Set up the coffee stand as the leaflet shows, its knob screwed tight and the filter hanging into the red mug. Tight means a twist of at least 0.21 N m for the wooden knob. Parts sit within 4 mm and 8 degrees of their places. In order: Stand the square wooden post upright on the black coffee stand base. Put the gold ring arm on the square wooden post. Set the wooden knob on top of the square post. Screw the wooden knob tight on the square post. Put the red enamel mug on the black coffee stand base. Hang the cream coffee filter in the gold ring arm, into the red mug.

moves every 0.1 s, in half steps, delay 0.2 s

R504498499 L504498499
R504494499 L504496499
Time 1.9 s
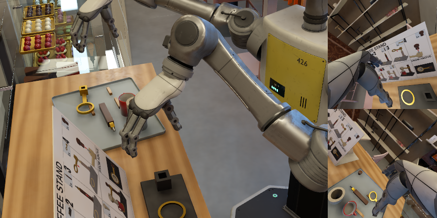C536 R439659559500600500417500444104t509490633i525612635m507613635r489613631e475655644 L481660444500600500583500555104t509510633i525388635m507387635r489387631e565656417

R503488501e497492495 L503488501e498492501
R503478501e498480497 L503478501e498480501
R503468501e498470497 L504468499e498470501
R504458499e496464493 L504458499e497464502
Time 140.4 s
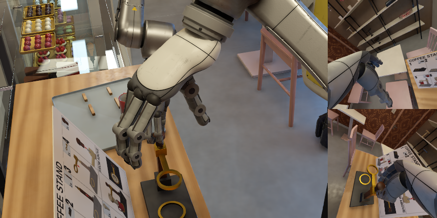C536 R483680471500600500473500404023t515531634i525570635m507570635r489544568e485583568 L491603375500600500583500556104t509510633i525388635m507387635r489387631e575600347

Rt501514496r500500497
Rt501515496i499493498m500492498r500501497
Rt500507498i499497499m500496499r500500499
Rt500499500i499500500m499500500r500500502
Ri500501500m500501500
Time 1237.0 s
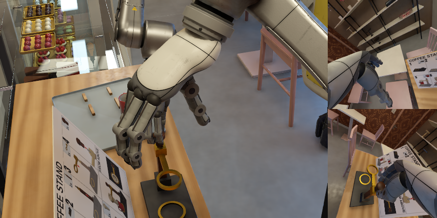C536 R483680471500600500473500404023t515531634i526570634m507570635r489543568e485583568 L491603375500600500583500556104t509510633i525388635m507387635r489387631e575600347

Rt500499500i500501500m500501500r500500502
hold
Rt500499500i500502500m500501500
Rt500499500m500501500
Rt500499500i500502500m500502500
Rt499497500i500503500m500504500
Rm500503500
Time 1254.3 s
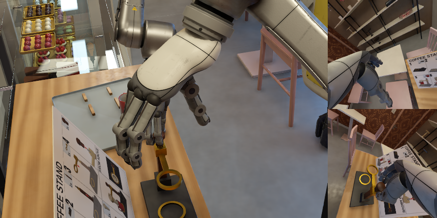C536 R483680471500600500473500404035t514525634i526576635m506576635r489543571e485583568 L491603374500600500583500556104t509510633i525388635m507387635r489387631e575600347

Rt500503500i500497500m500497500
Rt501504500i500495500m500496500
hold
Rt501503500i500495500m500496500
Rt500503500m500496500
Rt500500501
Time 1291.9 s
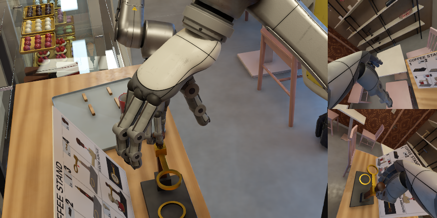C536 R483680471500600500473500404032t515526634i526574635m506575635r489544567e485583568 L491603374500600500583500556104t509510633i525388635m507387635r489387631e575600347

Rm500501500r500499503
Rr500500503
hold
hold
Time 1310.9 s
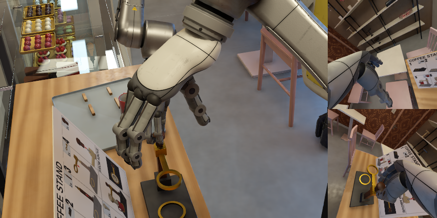C536 R483680471500600500473500404026t515529634i525571635m506571635r489544565e485583568 L491603374500600500583500556104t509510633i525388635m507387635r489387631e575600347

Rt500498500i500502500r500500505
Rm501500500r500500504
hold
hold
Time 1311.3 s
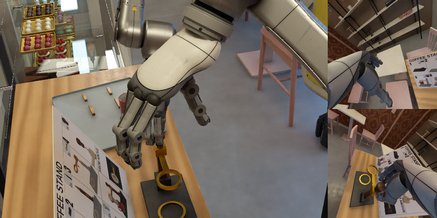C536 R483680471500600500473500404036t514524634i525576635m507577635r489544571e485583568 L491603374500600500583500556104t509510633i525388635m507387635r489387631e575600347

hold
Rt500502500i500497500m500498500
Rt501504500i500495500m500496500
hold
Rt500503501i500495500m500496501
Rt500502501m500496501
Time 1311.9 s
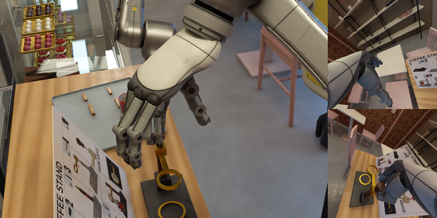C536 R483680471500600500473500404030t515527634i525573635m507574635r489544571e485583568 L491603374500600500583500556104t509510633i525388635m507387635r489387631e575600347

Rt500503500m500496500
Rt500504499m500498499
Rt501512496i499494498m499495497r500500498
Rt502520494i499490497m499492496r500500497
Rt502519494m499491497r500500497
Rt501520494i498490497m500491497r500500497
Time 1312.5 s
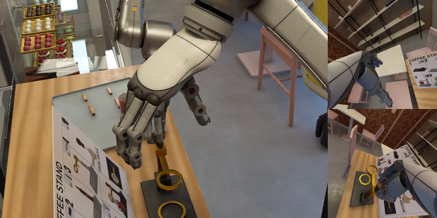C536 R483680471500600500473500404024t515530634i526569635m507570635r489544571e485583568 L491603374500600500583500556104t509510633i525388635m507387635r489387631e575600347

Rt501520494i498489497r500500497
Rt501520494r500500497
Rt501519494r500500497
Rt501518495i498491497m500492497r500501497
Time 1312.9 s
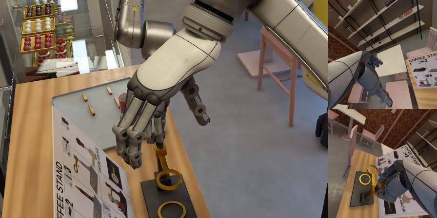C536 R483680471500600500473500404022t515531634i526568635m507569635r489544566e485583568 L491603375500600500583500556104t509510633i525388635m507387635r489387631e575600347

Rt500509498i499495499m500496499r500500499
Rt500501500i501500500m499500500r500500502
Rt500499500i500501500m500501500
hold
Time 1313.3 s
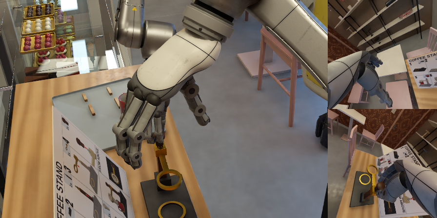C536 R483680471500600500473500404023t515530634i526568635m507569635r489544563e485583568 L491603374500600500583500556104t509510633i525388635m507387635r489387631e575600347

Ri499501500m501501500
Rt500499500i500501500m500501500
Rt499496500i500506500m500505500
Rt499495500i500507500m500506500r500500503
Ri500505500r500499504
Rt500499500m500502500r500500504
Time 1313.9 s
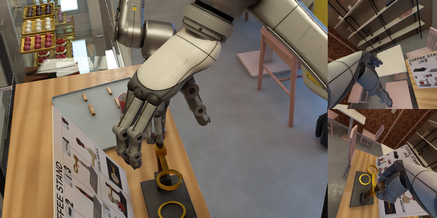C536 R483680471500600500473500404031t515527634i526573635m507573635r489544566e485583568 L491603374500600500583500556104t509510633i525388635m507387635r489387631e575600347

Rr500500503
hold
hold
hold
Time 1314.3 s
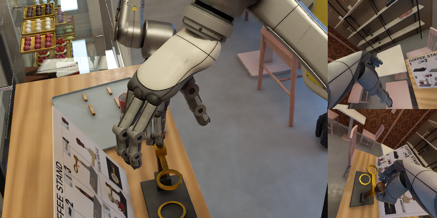C536 R483680471500600500473500404036t514525634i526577636m507577635r489544571e485583568 L491603374500600500583500556104t509510633i525388635m507387635r489387631e575600347

Rt501503500i500496500m500497500
Rt501505500i500495500m500495500
Ri500495500
Rt501504500i500495500m500495500
Rt501503500
Ri500499499m500499499
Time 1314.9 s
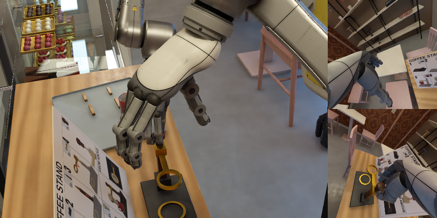C536 R483680471500600500473500404027t515529634i526571636m507572635r489544571e485583568 L491603375500600500583500556104t509510633i525388635m507387635r489387631e575600347

Rt501511497i499495498m500496498r500500498
Rt502520494i499491497m500492497r500500497
Rt502522493i498490497m500491497r500500497
Rt502522493i498488497m500489496r500500497
Rt502522493r500500497
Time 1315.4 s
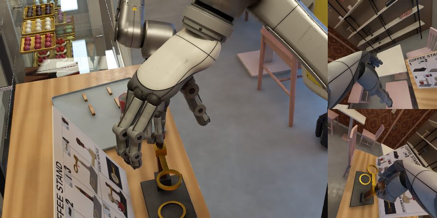C536 R483680471500600500473500404022t515531634i526569635m507570635r489544569e485583568 L491603375500600500583500556104t509510633i525388635m507387635r489387631e575600347

Rt502522493r500500497
Rt502521494i499490497m499491497r500500497
Rt501511497i499495498m500496498r500500499
Rt500501500i499500500m501500500r500500502
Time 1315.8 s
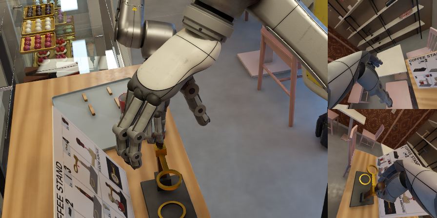C536 R483680471500600500473500404022t515531634i526568635m507569635r489544564e485583568 L491603374500600500583500556104t509510633i525388635m507387635r489387631e575600347

Rt500499500i500501500m500501500
hold
Rt500500499i500501500m500501500
Rt500499500i500501500m500501500
Rt499496500i500505500m500505500
Rt499495500i500506500m500505500r500500502
Rt499497500r500500503
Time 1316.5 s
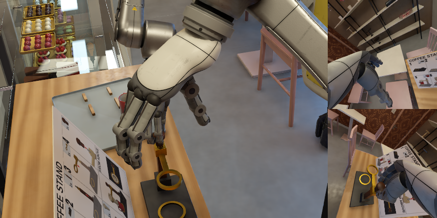C536 R483680471500600500473500404027t515528634i526571635m507572635r489544567e485583568 L491603374500600500583500556104t509510633i525388635m507387635r489387631e575600347

Rr500500504
hold
hold
hold
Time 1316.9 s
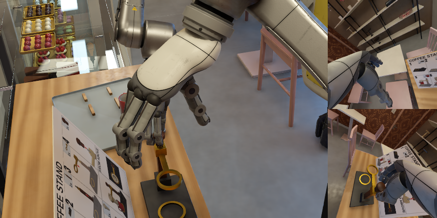C536 R483680471500600500473500404036t514524634i526576635m507576635r489544570e485583568 L491603374500600500583500556104t509510633i525388635m507387635r489387631e575600347

hold
Rt501504500i500497500m500497500
Rt501505500i500495500m500496500
Rm500496500
Rt501504500i500495500m500496500
Rm500496500
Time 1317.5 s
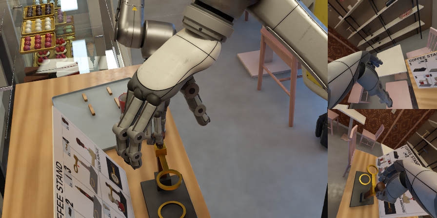C536 R483680471500600500473500404028t515529634i526572635m507573635r489544571e485583568 L491603374500600500583500556104t509510633i525388635m507387635r489387631e575600347

Ri500499500m500499500
Rt501511497i499496498m500496498r500500498
Rt502520494i499492497m499493497r500500497
Rt502522493i499490497m499491496r500500497
Rt502522493i499489497m499490496r500500497
Rt502522493i498489497m500490496r500500497
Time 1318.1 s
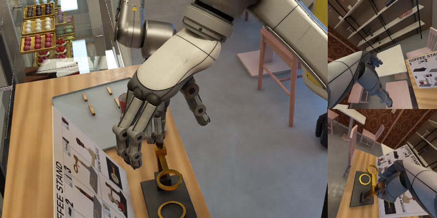C536 R483680471500600500473500404022t515532634i526569635m507570635r489544569e485583568 L491603375500600500583500556104t509510633i525388635m507387635r489387631e575600347

Rt502522493r500500497
Rt501522493r500500497
Rt501511497i499495499m500495499r500500499
Rt500500499i501500500m499500500r500500502
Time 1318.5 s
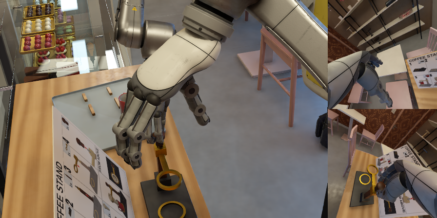C536 R483680471500600500473500404022t515532634i525569635m507569634r489544565e485583568 L491603375500600500583500556104t509510633i525388635m507387635r489387631e575600347

Rt500499500
Ri500501500m500501500
Rt500501500
Rt500500499i500502500m500502500
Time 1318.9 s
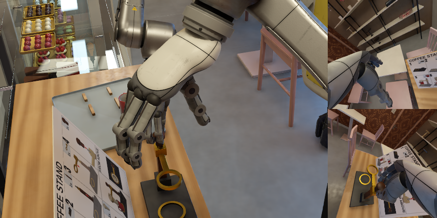C536 R483680471500600500473500404026t515529634i526570635m506571635r489544567e485583568 L491603374500600500583500556104t509510633i525388635m507387635r489387631e575600347

Rt500497500i500504500m500505500
Rt499496500
Rt500497500m500502500
Ri500502500m500501500r500500502
Rt500499500i500502500r500500503
Rm501501500r500500504
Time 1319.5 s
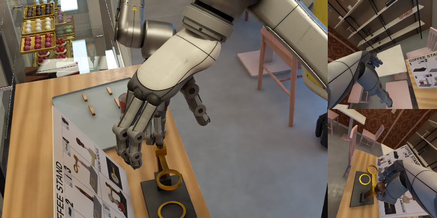C536 R483680471500600500473500404033t515526633i526574635m506575635r489544567e485583568 L491603374500600500583500556104t509510633i525388635m507387635r489387631e575600347

hold
hold
Rt500502500i500497500m500497500r500500501
Rt501504500i500496500m500496500
Ri500496500
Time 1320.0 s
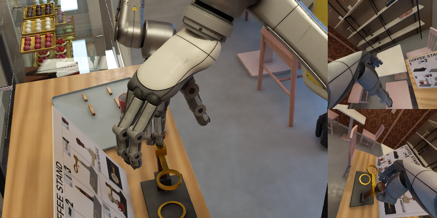C536 R483680471500600500473500404034t514525634i526575635m507576635r489544571e485583568 L491603374500600500583500556104t509510633i525388635m507387635r489387631e575600347

Rt500503500i500496500m500496500
Rt500503500i500496500m500496500
hold
Rt500501500i499499500m500499500
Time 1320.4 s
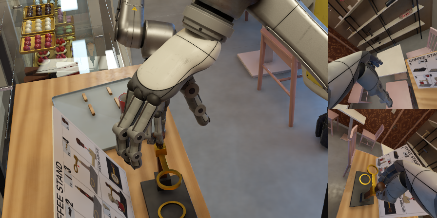C536 R483680471500600500473500404026t515529634i526570635m507571635r489544571e485583568 L491603375500600500583500556104t509510633i525388635m507387635r489387631e575600347

Rt500508498i499497499m500497499r500500498
Rt501514496i499494498m499494497r500500497
Rt501517496i499493498m499493497r500500497
Rt501516496i499492498m499492497r500500497
Rt501515496m500493498r500500497
Rt501514496r500500497
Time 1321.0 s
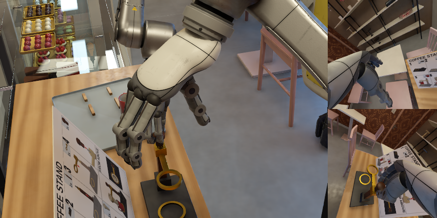C536 R483680471500600500473500404022t515531633i526569635m506569634r489544569e485583568 L491603375500600500583500556104t509510633i525388635m507387635r489387631e575600347

Rt500514496r500500497
Rt500513497i499493498r500501497
Rt500507498i499497499m500497499r500500499
Rt500501500i499500500m499500500r500500502
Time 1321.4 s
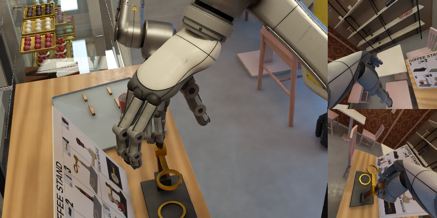C536 R483680471500600500473500404022t515531634i526569635m506569635r489544565e485583568 L491603375500600500583500556104t509510633i525388635m507387635r489387631e575600347

Rt500499500i500501500m500501500
Rm500501500
Ri500501500m500501500
Rt500499500i500501500m500501500
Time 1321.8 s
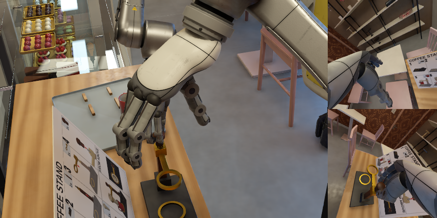C536 R483680471500600500473500404026t515529634i526570635m506571635r489544566e485583568 L491603374500600500583500556104t509510633i525388635m507387635r489387631e575600347

Rt499496500i500505500m500505500
Rt499495500i500504500m500504500
Rt500497500i500504500r500500501
Ri500502500m500502500r500499503
Ri500502500m501501500r500499504
Rm501501500
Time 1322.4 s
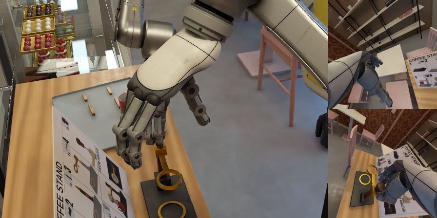C536 R483680471500600500473500404034t514525634i526575635m506575635r489544566e485583568 L491603374500600500583500556104t509510633i525388635m507387635r489387631e575600347

Rr500500502
hold
Rt500503500i500497500m500497500r500500501
Rt501504500i500495500m500495500
Ri500495500
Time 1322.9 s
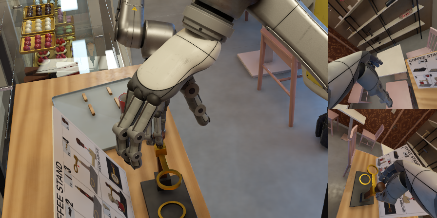C536 R483680471500600500473500404035t514525634i526576635m507576635r489543571e485583568 L491603374500600500583500556104t509510633i525388635m507387635r489387631e575600347

Rt501503500i500495500m500495500
Rt500503500
hold
Rt500504499i500498499m500498499
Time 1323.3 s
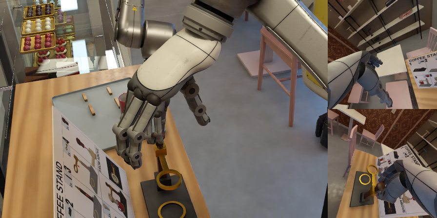C536 R483680471500600500473500404025t515529634i526570636m507570636r489543571e485583568 L491603374500600500583500556104t509510633i525388635m507387635r489387631e575600347

Rt501513496i499494498m499494497r500501498
Rt502521494i498490497m499490496r500500497
Rt502522493i498490497m499490496r500500497
Rt501515496i499492498m500492497r500500497
Rt500507498i500496499m500496499r500500499
Rt500499500i501500500m501500500r500500502
Ri500501500m500501500
Rm500501500
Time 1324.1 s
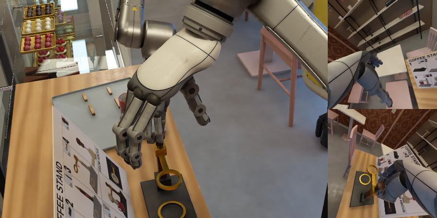C536 R483680471500600500473500404023t515530634i526569635m506569635r489543568e485583568 L491603374500600500583500556104t509510633i525388635m507387635r489387631e575600347

Rt500500499i499501500m500501500
Rt500499500i500502500m500502500
Rt499497500i500504500m500504500
hold
Ri500504500m500503500
Rm500502500r500500501
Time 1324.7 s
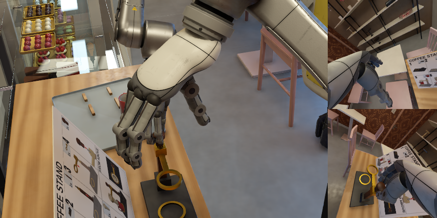C536 R483680471500600500473500404031t515527634i526573635m507574635r489543569e485583568 L491603374500600500583500556104t509510633i525388635m507387635r489387631e575600347

Ri500502500
Rt500499500m500501500r500500501
Rr500500501
hold
Rt500502500i500497500m500497500
Rt500503500i500496500m500496500
Ri500496500m500496500
Rt500503500i500496500m500496500
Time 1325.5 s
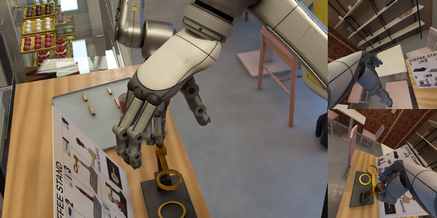C536 R483680471500600500473500404033t515526634i526575635m507575635r489543571e485583568 L491603374500600500583500556104t509510633i525388635m507387635r489387631e575600347

Rt500502501i500496500m500496500
Rt500502500
Ri499499500m500499500
Rt501510497i499496499m500496498r500500498
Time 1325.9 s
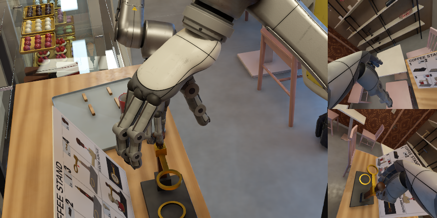C536 R483680471500600500473500404025t515529634i526570635m507570635r489543571e485583568 L491603375500600500583500556104t509510633i525388635m507387635r489387631e575600347

Rt501518495i499493498m500492497r500500497
Rt502520494i499491497m500491496r500500497
Rt502520494i499489497m500490496r500500497
Rt501520494r500500497
Rt501519494i498490497r500500497
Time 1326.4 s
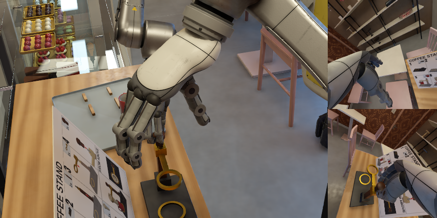C536 R483680471500600500473500404022t515531633i526568635m507569635r489543568e485583568 L491603375500600500583500556104t509510633i525388635m507387635r489387631e575600347

Rt501519494i498491497r500500497
Rt501518495m499491497r500501497
Rt500509498i499496499m500496499r500500499
Rt500501500i501500500m501500500r500500502
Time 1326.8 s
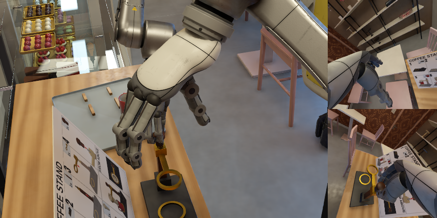C536 R483680471500600500473500404022t515531633i526568635m507569635r489543564e485583568 L491603374500600500583500556104t509510633i525388635m507387635r489387631e575600347

Rt500499500m500501500
Ri500501500
Rt500500499m500501500
Rt500499500i499502500
Rt499496500i500505500m500505500
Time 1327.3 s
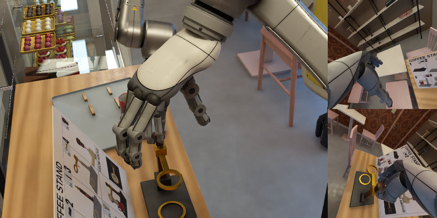C536 R483680471500600500473500404026t515529634i526570635m507571635r489544566e485583568 L491603374500600500583500556104t509510633i525388635m507387635r489387631e575600347

Rt499495500i500506500m500506500r500500503
Rt499496500r500500504
Rt500499500m500502500r500500504
Rr500500503
hold
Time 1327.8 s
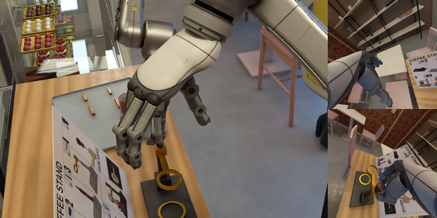C536 R483680471500600500473500404036t514524634i526575635m507576635r489544568e485583568 L491603374500600500583500556104t509510633i525388635m507387635r489387631e575600347

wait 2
Rt500502500i500497500m500497500
Rt501504500i500495500m500495500
Rm500495500
Rt500503501i500495500m500495500
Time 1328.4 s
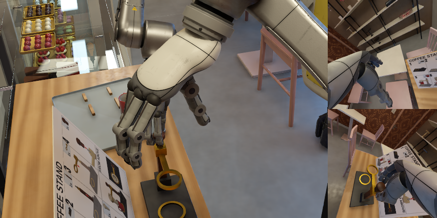C536 R483680471500600500473500404032t515526634i526574635m507574635r489544571e485583568 L491603374500600500583500556104t509510633i525388635m507387635r489387631e575600347

Rt500503501
Rt501503500
Rt500504499i499498499m500498499
Rt501512496i499494498m499494497r500500498
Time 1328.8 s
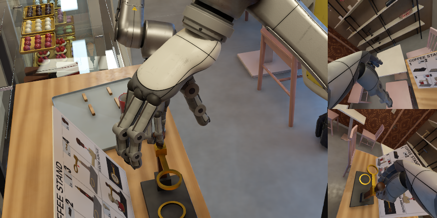C536 R483680471500600500473500404025t515529635i526569636m507570636r489544571e485583568 L491603374500600500583500556104t509510633i525388635m507387635r489387631e575600347

Rt502519494i498491497m499490496r500500497
Rt501519494r500500497
Rt501520494i498490497r500500497
Rt501520494m500491497r500500497
Rt501520494r500500497
Rt500510498i499495499m500495499r500500499
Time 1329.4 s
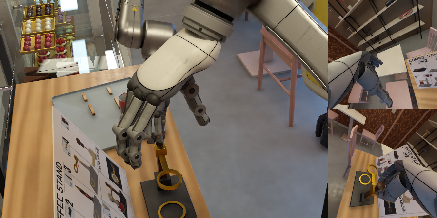C536 R483680471500600500473500404022t515531634i525568635m506569635r489544567e485583568 L491603375500600500583500556104t509510633i525388635m507387635r489387631e575600347

Rt500500499i500501500m499500500r500500502
Rt500499500m500501500
Ri500501500
Rt500500499i500501500m500501500
Rt500499500i500501500m500501500
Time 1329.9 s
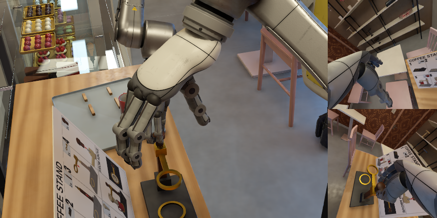C536 R483680471500600500473500404025t515529634i525570635m506570635r489544567e485583568 L491603374500600500583500556104t509510633i525388635m507387635r489387631e575600347

Rt499496500i500504500m500505500
hold
Rt500498500i500504500m500504500r500500501
Ri500503500r500500502
Rm500501500r500500503
hold
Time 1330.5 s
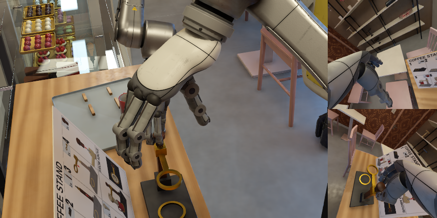C536 R483680471500600500473500404034t514525634i525575635m506575635r489544568e485583568 L491603374500600500583500556104t509510633i525388635m507387635r489387631e575600347

Rm501501500r500500502
hold
Rt500502501i500497500m500497500
Rt500503501i500496500m500495500
Rt501504500i500496500m500495500
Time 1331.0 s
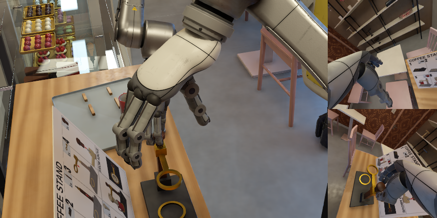C536 R483680471500600500473500404034t515526634i525576635m507576635r489544571e485583568 L491603374500600500583500556104t509510633i525388635m507387635r489387631e575600347

Rt501505500i500496500m500495500
Rt500501500i500501500m500499500
Rt500507499i500498500m500498499r500500499
Rt501514496i499495498m500494497r500500497
Rt501510497i500496499m500496498
